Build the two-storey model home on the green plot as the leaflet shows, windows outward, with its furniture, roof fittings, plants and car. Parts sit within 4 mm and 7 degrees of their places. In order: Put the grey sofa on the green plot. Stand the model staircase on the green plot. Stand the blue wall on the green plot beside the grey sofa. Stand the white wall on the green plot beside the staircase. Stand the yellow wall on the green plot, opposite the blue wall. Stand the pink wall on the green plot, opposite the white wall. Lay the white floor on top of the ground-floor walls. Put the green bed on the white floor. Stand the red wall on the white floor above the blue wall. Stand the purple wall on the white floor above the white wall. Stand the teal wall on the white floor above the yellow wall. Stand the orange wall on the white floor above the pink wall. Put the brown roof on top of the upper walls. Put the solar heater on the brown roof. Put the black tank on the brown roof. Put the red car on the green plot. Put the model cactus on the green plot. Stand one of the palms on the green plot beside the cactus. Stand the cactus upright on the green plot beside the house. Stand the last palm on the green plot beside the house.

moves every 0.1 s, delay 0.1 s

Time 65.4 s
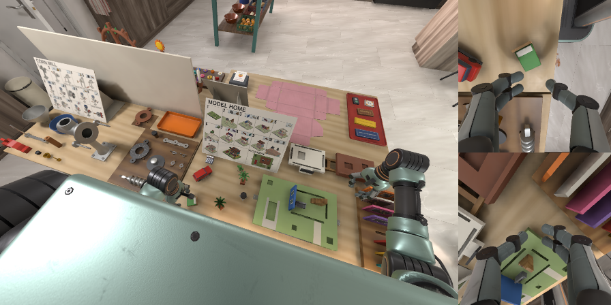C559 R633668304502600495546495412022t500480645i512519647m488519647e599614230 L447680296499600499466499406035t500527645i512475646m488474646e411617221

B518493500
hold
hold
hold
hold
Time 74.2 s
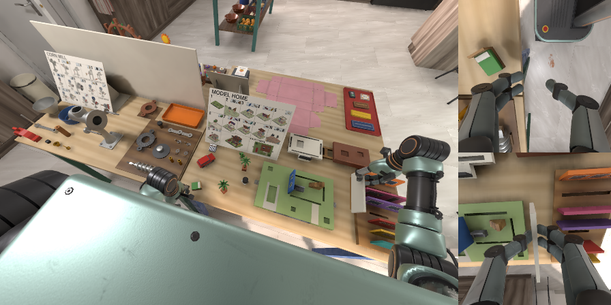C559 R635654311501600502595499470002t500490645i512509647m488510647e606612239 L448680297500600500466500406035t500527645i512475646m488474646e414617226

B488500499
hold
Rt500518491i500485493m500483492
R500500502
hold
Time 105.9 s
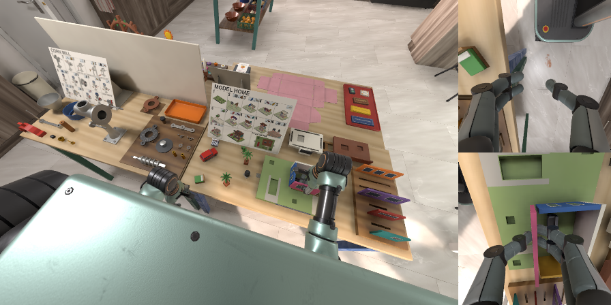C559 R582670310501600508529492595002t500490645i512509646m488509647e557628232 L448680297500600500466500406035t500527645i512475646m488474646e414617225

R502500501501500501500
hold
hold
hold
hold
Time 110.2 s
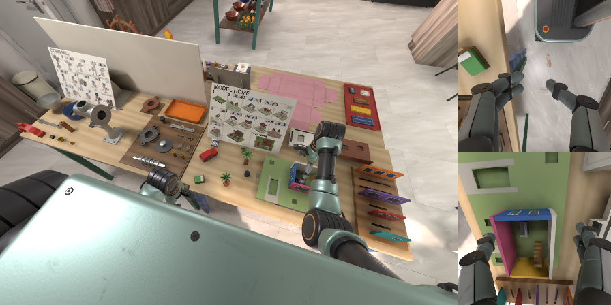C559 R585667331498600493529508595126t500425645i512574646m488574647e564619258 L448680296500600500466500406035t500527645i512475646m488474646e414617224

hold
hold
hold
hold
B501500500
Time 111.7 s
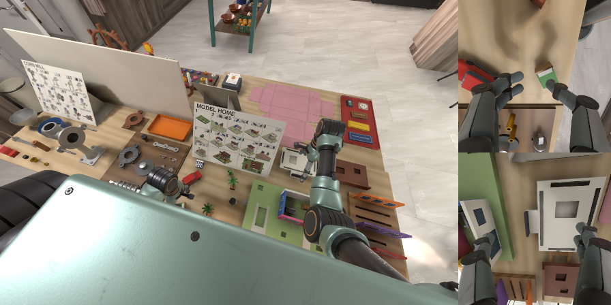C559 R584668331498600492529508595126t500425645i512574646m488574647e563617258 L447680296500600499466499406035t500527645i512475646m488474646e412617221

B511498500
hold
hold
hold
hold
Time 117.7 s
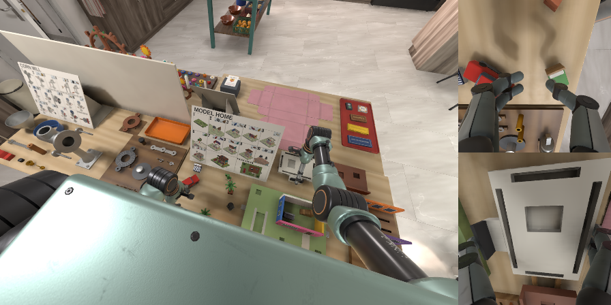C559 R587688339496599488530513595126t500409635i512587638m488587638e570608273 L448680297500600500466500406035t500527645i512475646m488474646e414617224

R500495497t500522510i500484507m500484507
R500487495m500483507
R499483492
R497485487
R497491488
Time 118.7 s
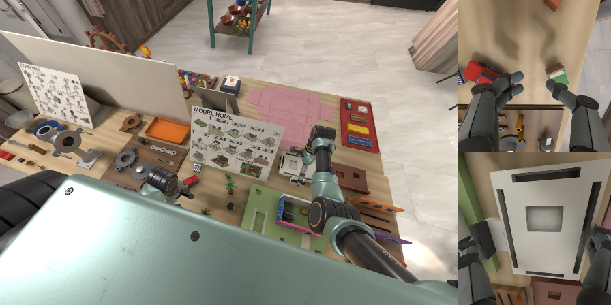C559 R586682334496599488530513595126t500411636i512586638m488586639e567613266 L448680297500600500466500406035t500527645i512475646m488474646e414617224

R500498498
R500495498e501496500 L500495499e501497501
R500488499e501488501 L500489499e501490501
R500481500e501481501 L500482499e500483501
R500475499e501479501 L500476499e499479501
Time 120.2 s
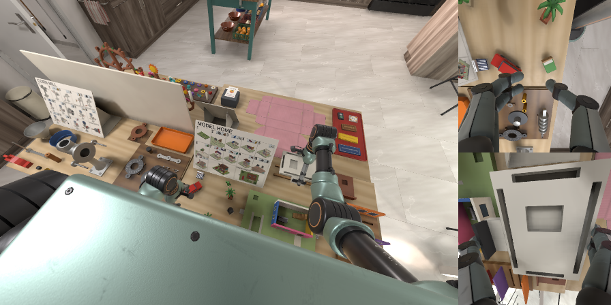C559 R586680334496599488530513595126t500411636i512586638m488586639e567614266 L448679297500600500466500406035t500527645i512475646m488474646e413617224

hold
hold
hold
hold
hold
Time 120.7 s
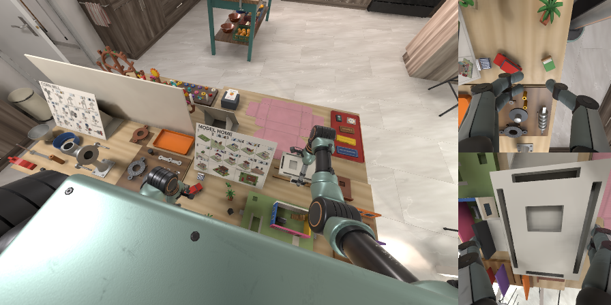C559 R586682334496599488530513595126t500411636i512586638m488586639e567613266 L448680297500600500466500406035t500527645i512475646m488474646e414617224

R498505489
R496512480
R496519472500499501500
R497522470
R498520474
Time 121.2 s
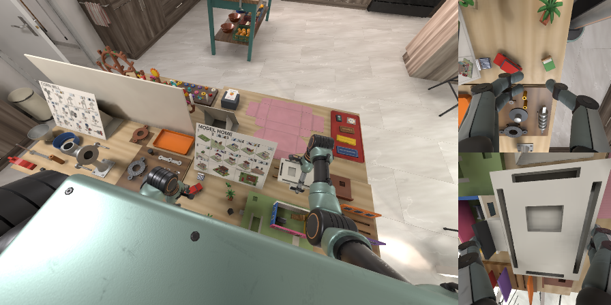C559 R584688325496599487529513595126t500411636i512586638m488586639e566618259 L448680297500600500466500406035t500527645i512475646m488474646e414617224

R498512482
R498507490
R499503496
R500500499
R500499499i500483507m500484507
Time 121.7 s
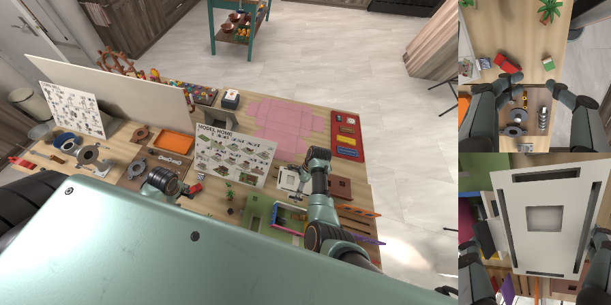C559 R584694319495599487529513595126t500411636i512586638m488586639e565622252 L448680297500600500466500406035t500527645i512475646m488474646e414617224

R499499499
hold
hold
R500499500
R500499500501500500500
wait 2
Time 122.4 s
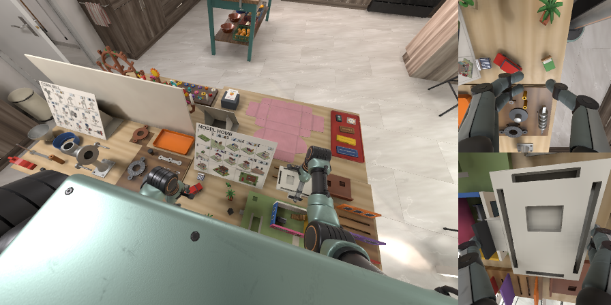C559 R583694319495599488529513595126t500411636i512586638m488586639e565622252 L448680297500600500466500406035t500527645i512475646m488474646e414617224

R499498488
R496498477
R492499466
R489499459
R488500454499501500500
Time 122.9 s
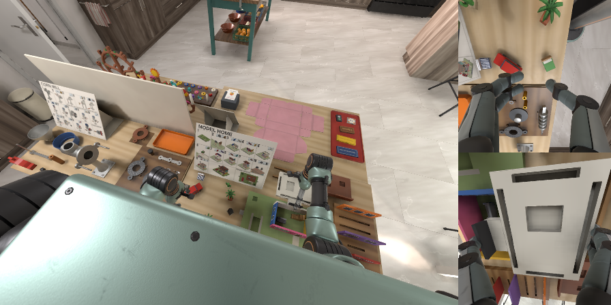C559 R581694308495599488529512595126t500411636i512586638m488586639e562626243 L448680297500600500466500406035t500527645i512475646m488474646e414617224

R488500454
R490500456
R492500458
R493500463
R494501469499500500500
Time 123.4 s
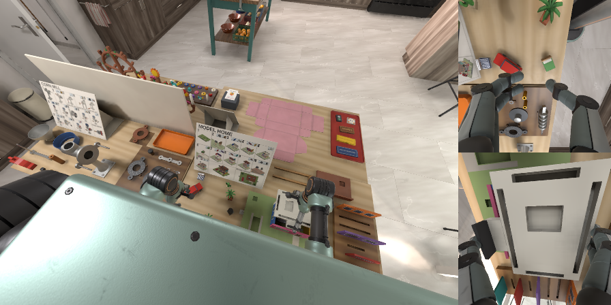C559 R576695285496599488530513595126t500411636i512586638m488586639e556629220 L448680297500600500466500406035t500527645i512475646m488474646e414617225

R496503480
R497506489
R498507495
R499506497
R500506499
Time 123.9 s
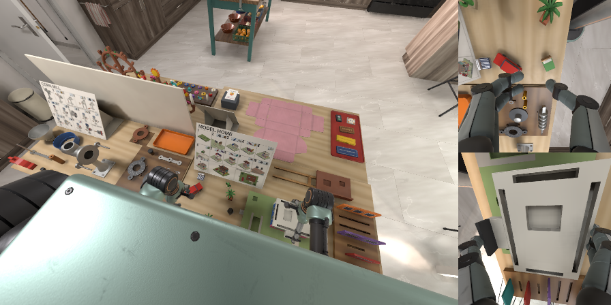C559 R574698277496599487530514595126t500411637i512586639m488586639e553629211 L448680297500600500466500406035t500527645i512475646m488474646e414617225

R500505499
R500505499
R500506499
hold
R500505499
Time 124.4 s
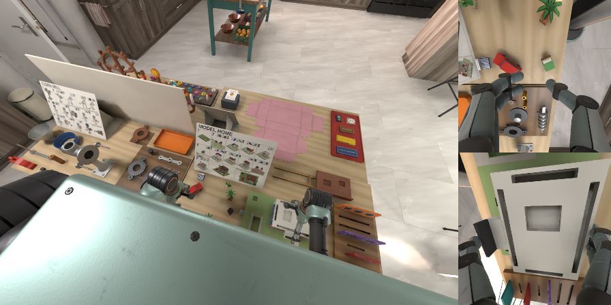C559 R574699278495599486530515594126t500410636i512585639m488585639e554629212 L448680297500600500466500406035t500527645i512475646m488474646e415617225

Rm500487506
hold
R500503499
R501495503
R502486510
R508485531502500499500
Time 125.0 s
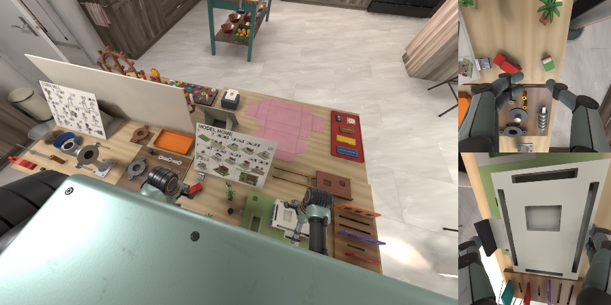C559 R574699278495599486529515594126t500411636i512585639m488585639e554629212 L448680297500600500466500406035t500527645i512475646m488474646e415617225

R513491550
R515496560502500500500
R515499561
R514499554502500499500
R510498543
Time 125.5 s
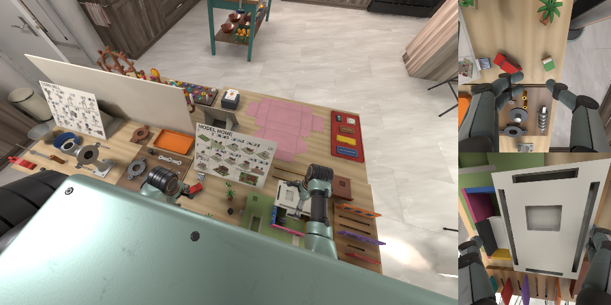C559 R580695303496599488530513595126t500411636i512585639m488585639e560627236 L448680297500600500466500406035t500527645i512475646m488474646e414617224

R507497530
R505497520
R503498510
R501499504
hold
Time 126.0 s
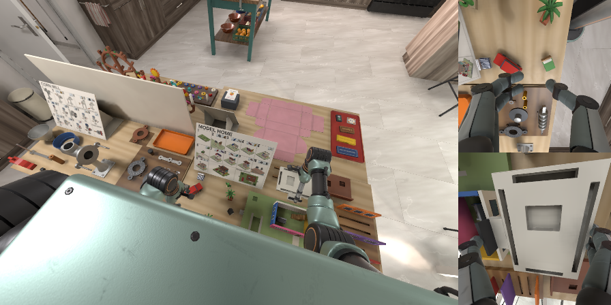C559 R584695319496599489530512595126t500411636i512585639m488585639e565622251 L448680297500600500466500406035t500527645i512475646m488474646e414617224

hold
R500499499
R499499500
hold
R500499499
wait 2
R498498489
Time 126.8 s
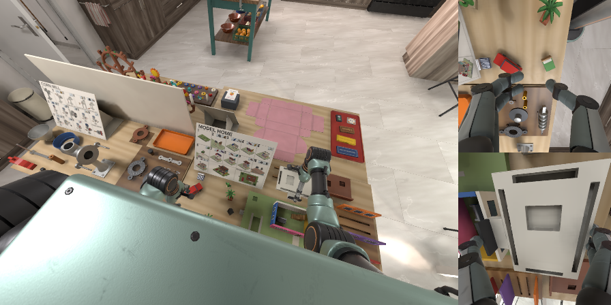C559 R584695320497599489530511595126t500411636i512585639m488585639e565622252 L448680297500600500466500406035t500527645i512475646m488474646e414617224

R495498478499500500500
R492498467
R490497460499500501500
R489497455498500501500
R488498454497500500500
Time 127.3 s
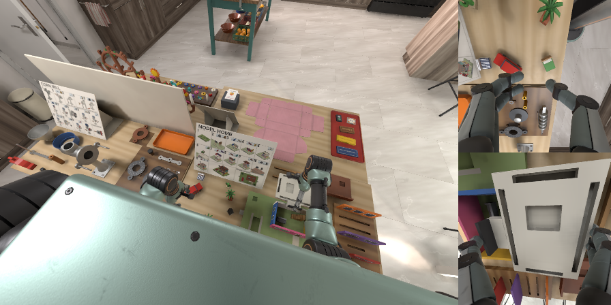C559 R581694307496599488530513595126t500411636i512585639m488585639e561627239 L448680297500600500466500406035t500527645i512475646m488474646e414617224

R489499456
R491500459498500501500
R492500463
R493499471498500500500
R495501479
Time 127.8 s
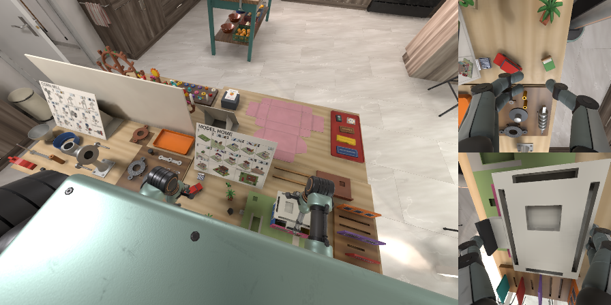C559 R576694284495599485530516594126t500411636i512585639m488585639e555629219 L448680297500600500466500406035t500527645i512475646m488474646e414617225

R496503486
R498504493
R499505497
R500505499
R500505500
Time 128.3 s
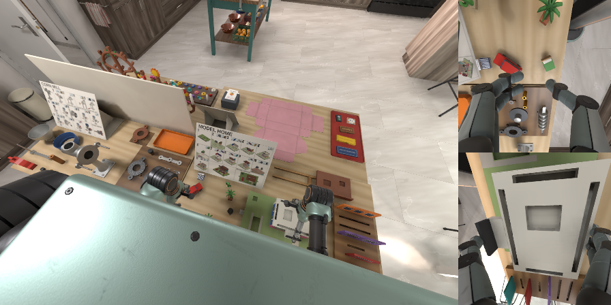C559 R574696278496599483530517594126t500411636i512585639m488585639e553629213 L448680297500600500466500406035t500527645i512475646m488474646e414617225

R500505500
R499504499
R500502499
R500500499
Rt500522510i500484507m500488506
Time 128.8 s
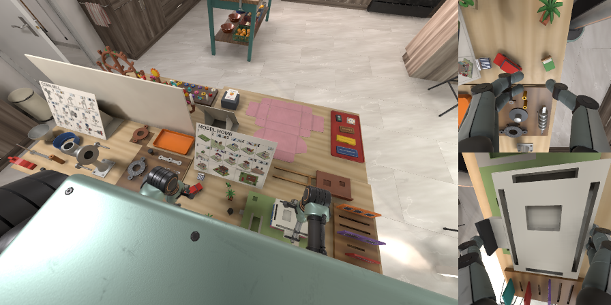C559 R574699278495598483530517594126t500411636i512585639m488585639e553629214 L448680297500600500466500406035t500527645i512475646m488474646e414617225

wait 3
R501499499
hold
R501499499
R501499499
R502500498
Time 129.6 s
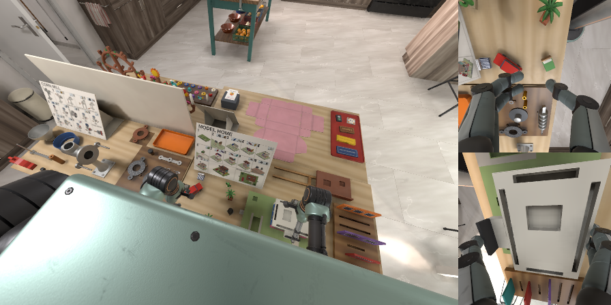C559 R574699278495598483530517594126t500412637i512586639m488586639e553629214 L448680297500600500466500406035t500527645i512475646m488474646e414617225

hold
hold
hold
R500501499t500510505i500491504m500493503 Lt500508500i500491500m500492500
R500501499500499500500t500501500i500500501m500500501
Rt500499499i500502499m500502499
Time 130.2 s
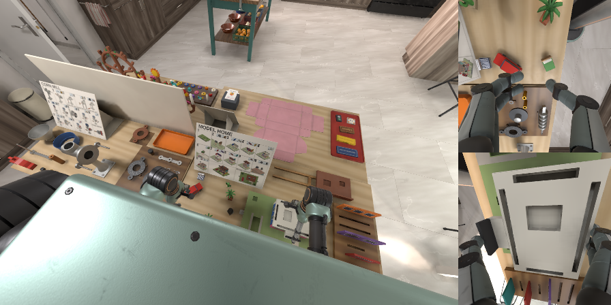C559 R575699277495598483530518594126t500412637i512586639m488586639e554629213 L448680297500600500466500406037t500528645i512473646m488473646e414617225

Rt500498498i500503498m500503498 L500501498500499500500
Rt500497497i500503497m500503497 L498510493500494500500
R500500500t500492493i500509494m500510493 L496521488500486500500
Rt500489490i500513492m500513491 L494535483500477500500
Rt500491492 L491545480501471500500
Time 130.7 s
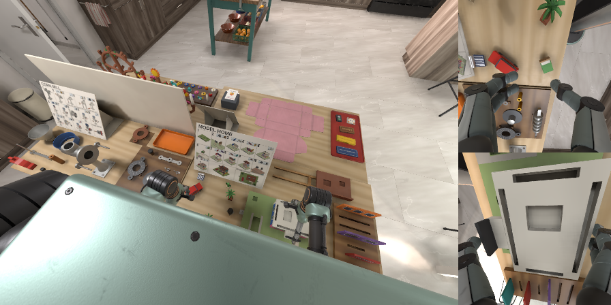C559 R574699277496598483529518594126t500407633i512591635m488591636e554629213 L447685294500600500476500403051t500534645i512466646m488466646e415616222

L490543480501472500500
R499499499t500498499 L489536481501475500500
R499498499i500501499 L492525486501482500500
R500495499 L495517490500487500500
R501486499 L498508495500493500500
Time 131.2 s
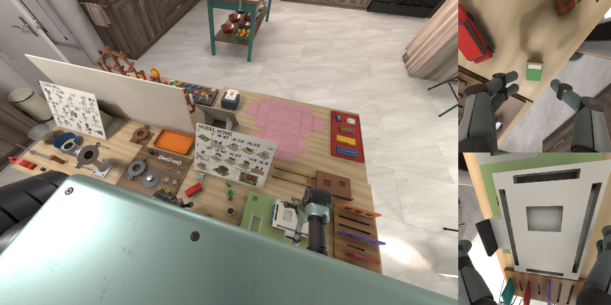C559 R574699277496598483529517594126t500398626i512602629m488601630e554629213 L442706285500600500522500403051t500535645i512466646m488466646e417614217

R504480499502501500500 L499503498500497500500
R519483499507501499500
R533489498512500497500
R531495498512499497500
R522498498509500498500 L501498500
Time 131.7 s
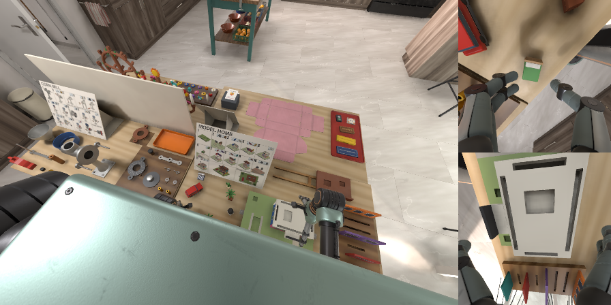C559 R582692277498600493530508595126t500398626i512601629m488601630e561628206 L441709284500600500529500404051t500535645i512466646m488466646e417614216

R511499499505500499500
hold
hold
hold
hold
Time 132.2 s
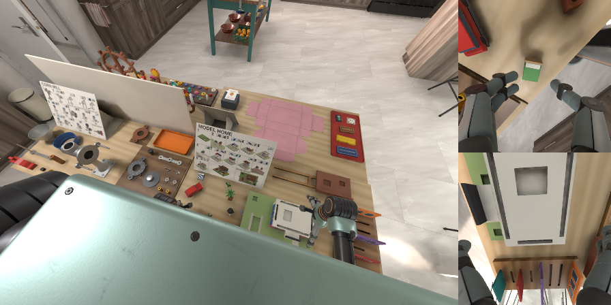C559 R588691277500600501529499596126t500398626i512601629m488601630e567626201 L441708284500600500529500404051t500535645i512466646m488466646e417614217

hold
R501500500
R502501500 L501500500
L501500500
R500500500
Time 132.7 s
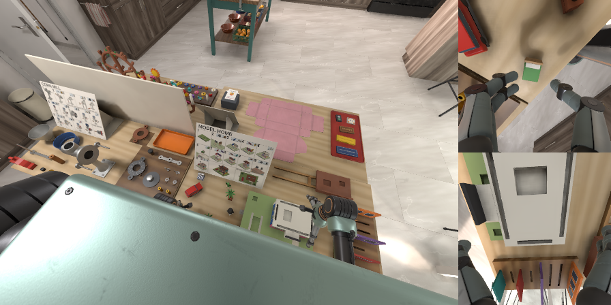C559 R588692277500600501529499596126t500398626i512601629m488601630e567626201 L441708284500600500529500404051t500535645i512466646m488466646e417614217

hold
hold
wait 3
L501506502500508500500
L501513505500514501500
L501517504500511501500
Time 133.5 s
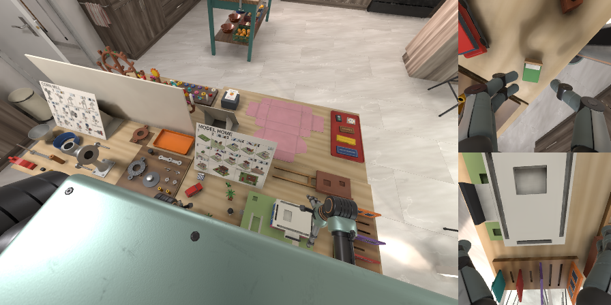C559 R588692277500600501529499596126t500398626i512601629m488601630e568626201 L442709285500600500525500403051t500535645i512466646m488466646e418615217

L501518502
L501516500500501500500
L501511500
L500508500
L499504500
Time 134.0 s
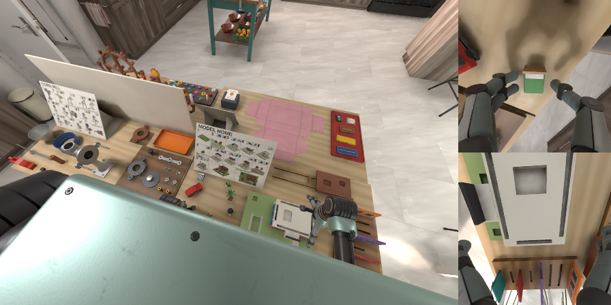C559 R588692277500600501529499596126t500398626i512601629m488601630e567626201 L442718286499600500515500401051t500535645i512466646m488466646e422618220

hold
hold
hold
L499500500
hold
hold
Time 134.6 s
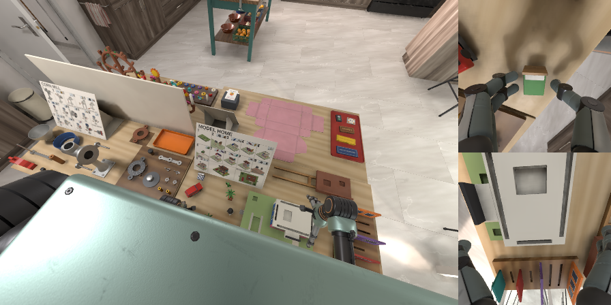C559 R588692277500600501529499596126t500398626i512601629m488601630e567626201 L442719286499600500515500401051t500535645i512466646m488466646e422618221

hold
Lt500496500i500504500m500505500
hold
Li500505500
Lt500496500i500504500m500505500
Li500504500m500505500
Lt500496500i500504500
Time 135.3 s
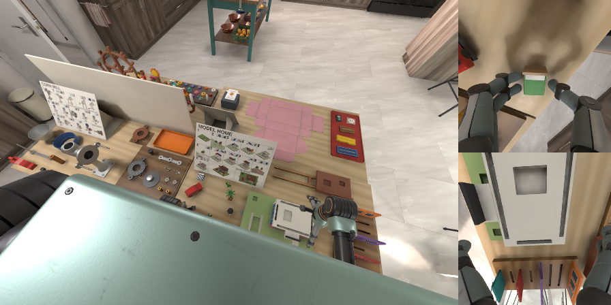C559 R588692277500600501529499596126t500398626i512601629m488601630e567626201 L442719286499600500515500401041t500530645i512471646m488472646e422618221

Lt500496500i500504500m500504500
Li500504500m500504500
Lt500496500i500504500m500504500
Lt500501500i500504500m500499500
Li500499500m500501500
L499499499t500492498i500505499m500507498
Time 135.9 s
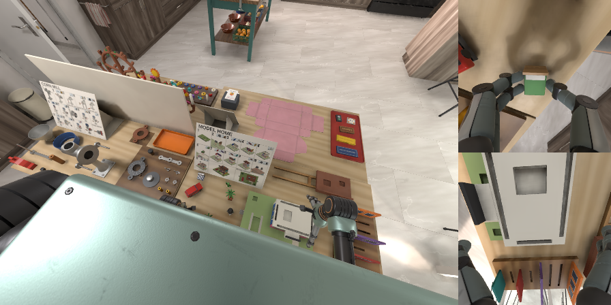C559 R588692277500600501529499596126t500398626i512601629m488601630e567626201 L442719286499600500515500401033t500526645i512476646m488476647e422618221

L499493500t500483495i500511497m500513496
L501484502t500478493i500516495m500517495
L507478512500494500500i500516495
L516475528500485500500t500480493i500517495m500518495
L524475541500479500500
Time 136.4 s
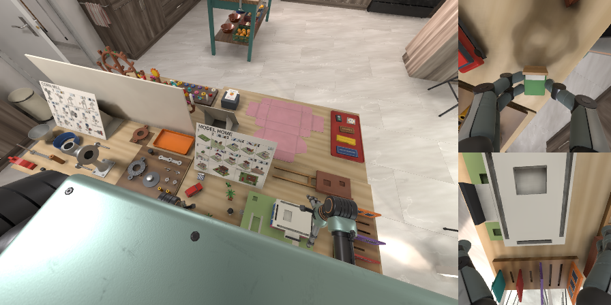C559 R588692277500600501529499596126t500398626i512601629m488601630e568626201 L443714288499600500519500402030t500524645i512477646m488477646e421618221

L528476548500476500500
L528479548500475500500m500517494
L530479549500475499500
L531479549500475500500
L532480548500475500500
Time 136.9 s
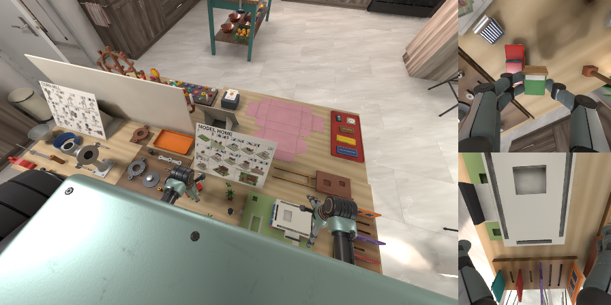C559 R588692277500600501529499596126t500398626i512601629m488601630e567626201 L457701313500600500559500419030t500524645i512477646m488477647e433627238

L532480547500474500500
L530480546501475500500
L527480543501478500500
L522483536500481500500
L516487526500485500500
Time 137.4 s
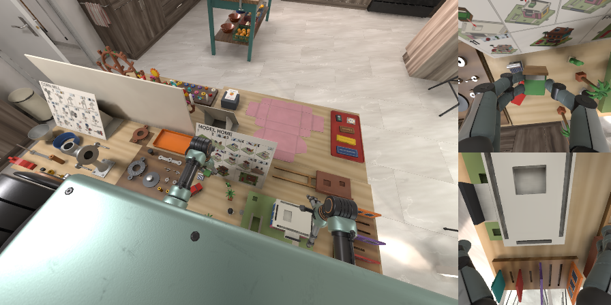C559 R588692277500600501529499596126t500398626i512601629m488601630e567626201 L473691339499600500589500454030t500524645i512477646m488477647e450629262

L511491519501490499500
L506495511501494499500
L502498504
hold
hold
